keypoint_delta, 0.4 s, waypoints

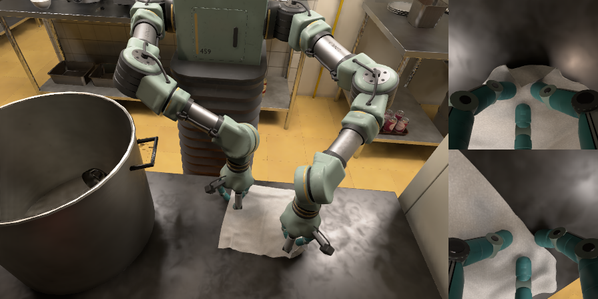R 49 679 488, 0 100 0, -12 0 99, 28, tips 0 -21 146, 19 11 146, -19 11 146. L 197 677 357, 1 100 0, -56 0 -83, 19, tips 0 18 147, 15 -9 147, -15 -9 147. Camera 693, 2 70 72, 100 -3 0

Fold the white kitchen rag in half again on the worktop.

R499504500501501497499500505t500499500i500500500m499500501 L512501477497500497502500505t500501500i500500500m500500500
